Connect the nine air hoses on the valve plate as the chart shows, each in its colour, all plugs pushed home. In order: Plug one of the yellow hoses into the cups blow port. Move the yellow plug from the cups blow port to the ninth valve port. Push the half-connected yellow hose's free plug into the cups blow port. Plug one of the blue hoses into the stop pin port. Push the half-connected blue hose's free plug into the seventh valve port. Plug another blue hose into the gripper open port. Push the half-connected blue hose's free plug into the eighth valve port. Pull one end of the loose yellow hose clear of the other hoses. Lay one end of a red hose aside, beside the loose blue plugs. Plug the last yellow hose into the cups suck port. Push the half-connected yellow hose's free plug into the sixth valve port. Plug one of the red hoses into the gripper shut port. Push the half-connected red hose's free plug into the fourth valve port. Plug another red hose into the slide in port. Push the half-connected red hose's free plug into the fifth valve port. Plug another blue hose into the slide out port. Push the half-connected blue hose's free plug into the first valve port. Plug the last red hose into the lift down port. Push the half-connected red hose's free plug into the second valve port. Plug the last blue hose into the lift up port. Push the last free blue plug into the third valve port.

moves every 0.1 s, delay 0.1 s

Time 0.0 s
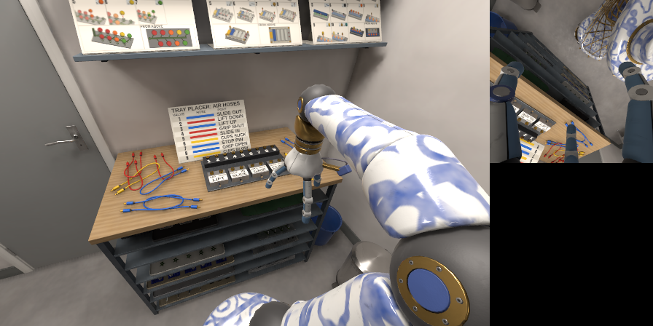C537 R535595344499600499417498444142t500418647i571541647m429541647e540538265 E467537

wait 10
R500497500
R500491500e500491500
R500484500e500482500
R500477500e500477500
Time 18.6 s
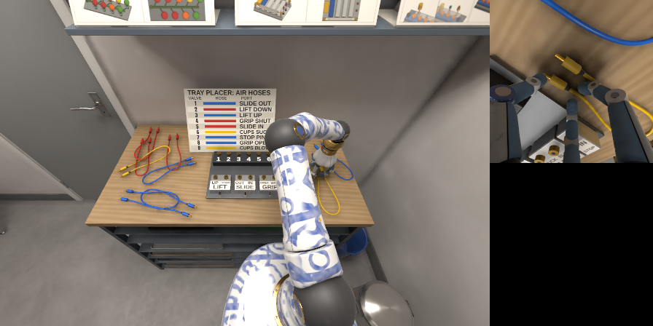C550 R583674386500600502522502402042t500452647i518510647m484509647e523578338 E500550

R496487499
R498495499m496500500
Rm501502500
Rm503503500
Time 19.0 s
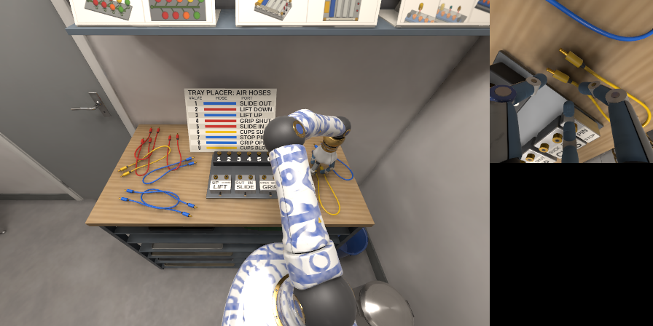C550 R582670385501600502522502402046t500452647i518511647m478508647e522577337 E500550

hold
hold
R486490499t500506500i502501500m500501500
R472481498t500511500
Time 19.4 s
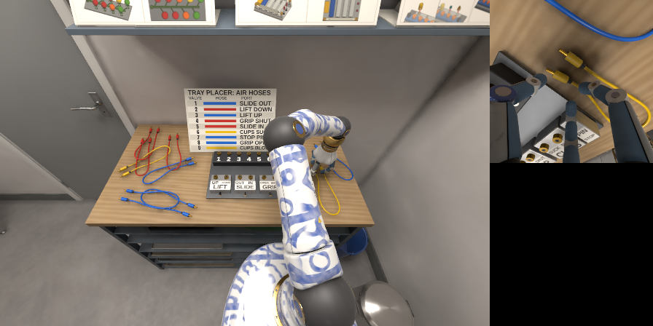C550 R580669385500600502521502402044t500453647i518511647m481511647e520575335 E500550

R465477496t500512500
R468480496500501500500t500513499m499501499
R481487498t500513499
R493495500t500513500
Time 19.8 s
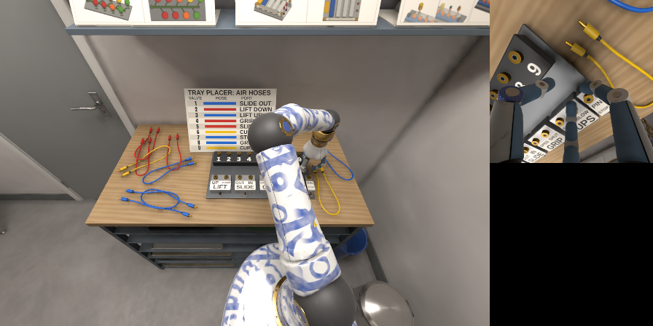C550 R568661384501600503521503402036t500468646i520511647m480511647e512569329 E500550

Rt500506498i490494495m510494496
Rt500501500i500500499m500500501
Rt500486500i497498500m504498500
Rt500477501i500500502m500500502
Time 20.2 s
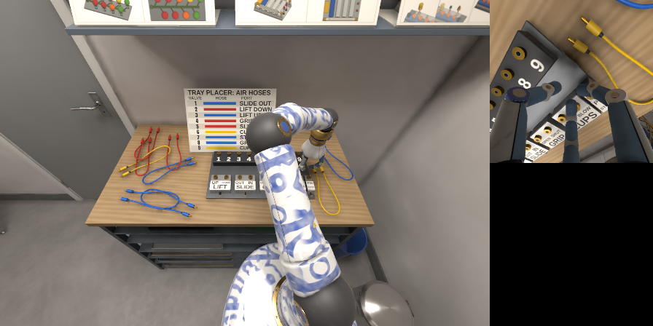C550 R568661384501600502521502402028t500472646i516510645m483510646e512569329 E500550

hold
Rt500488500
hold
hold
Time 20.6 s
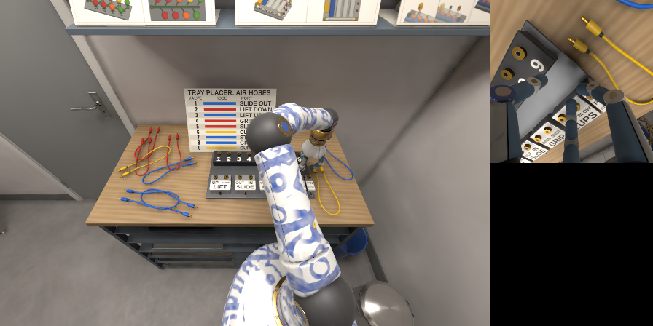C550 R568661384501600502521502402040t500452647i515509647m485509647e512569329 E500550

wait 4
R520505501500502500500e512508509
R539512503500503500500e525515517
R540525505500503500500e528521520
R527533505e522523518
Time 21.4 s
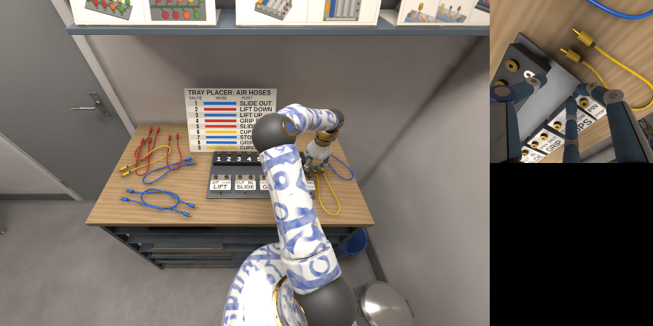C550 R578664385501600502518502402039t500452647i515509647m485509647e520574335 E500550

R513524503501501500500
R505510501
hold
hold
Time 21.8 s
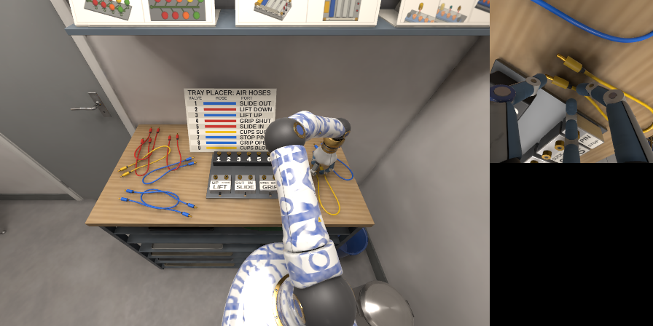C550 R583673386500600502517502401039t500452647i515509647m485509647e523579338 E500550

hold
R501505500
R501510500500499500500
R501510500
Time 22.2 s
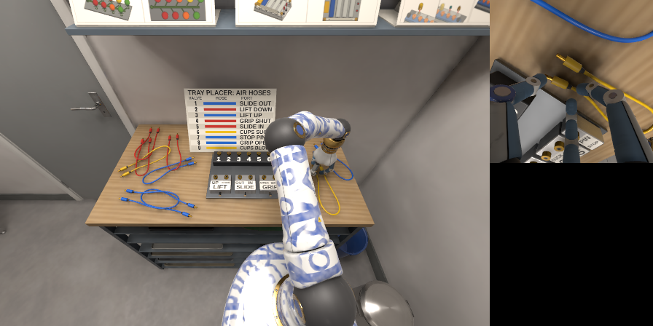C550 R583674386500600503517502401039t500452647i515509647m485509647e524580338 E500550

R500506500
R499502499m498501500
R499500499m496501500
hold
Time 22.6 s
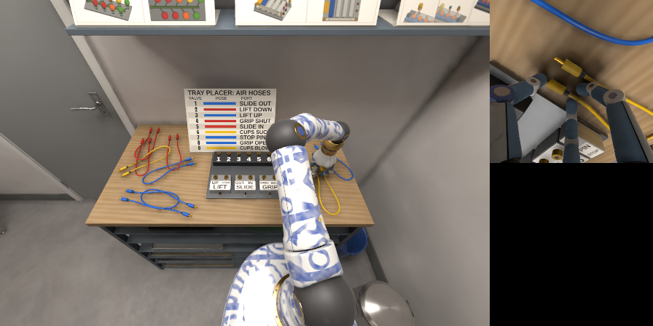C550 R584676386500600503518503402038t500451647i515509647m487508646e524580339 E500550

Rm494502501
Rm493502502
Rt500501501m493503503
hold
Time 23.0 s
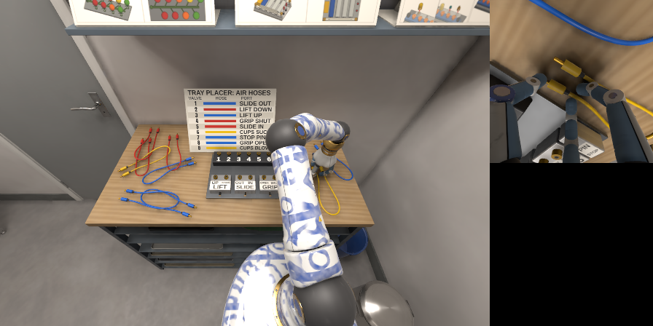C550 R584676386500600503518503402039t500451647i515509647m486508646e524580339 E500550

R498501499
Ri497498500m503498500
Rt500500499m503498500
hold
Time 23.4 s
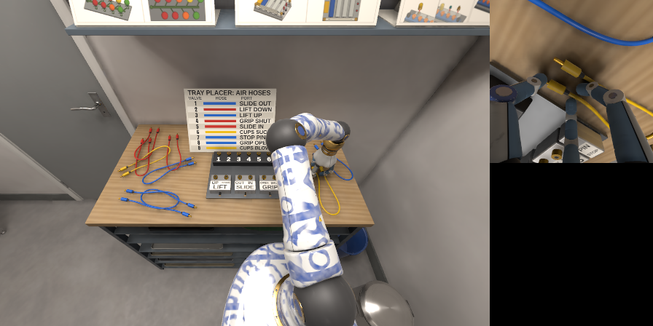C550 R584676386500600503518503402037t500452647i514508647m486508647e524580339 E500550

Rt500499498i497498500
Ri497498500m501499500
Ri497498500m501499500
Rt500499500i497498500m502499500
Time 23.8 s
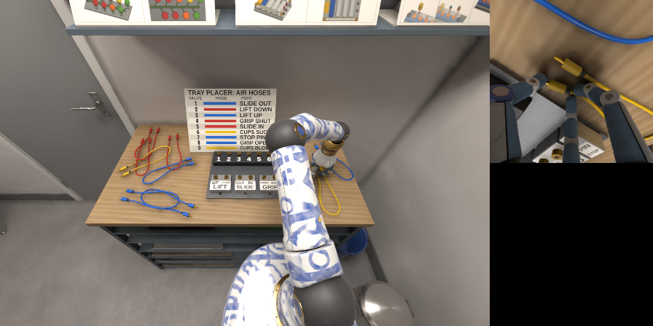C550 R583676386500600503518503402033t500451645i511506647m489506647e524580339 E500550

Rt500500502i497498500
Rt500502502
Rt500503502
Rt500501500
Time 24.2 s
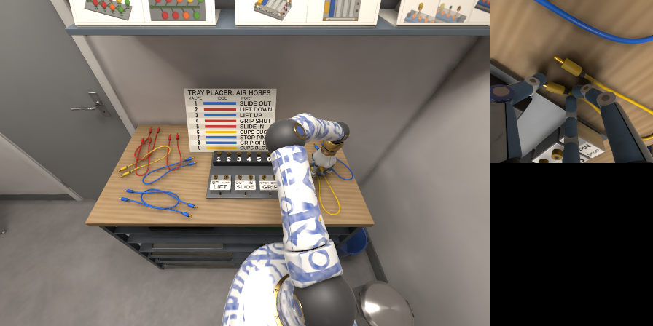C550 R583676386500600503518502402030t500452647i508504647m490505647e524580339 E500550

Rt500499500
hold
hold
hold
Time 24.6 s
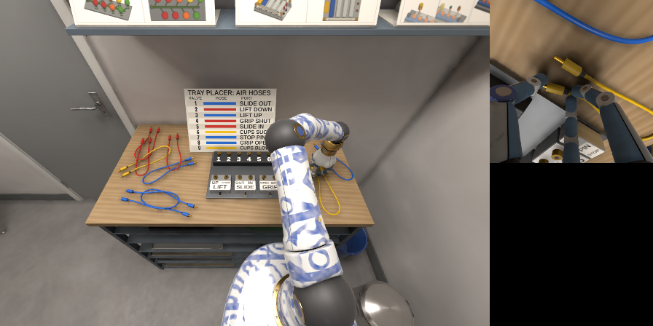C550 R583676386500600503518502402030t500451647i508504647m490505647e524580339 E500550

Ri503502500m497502500
hold
hold
Ri503502500m497502500
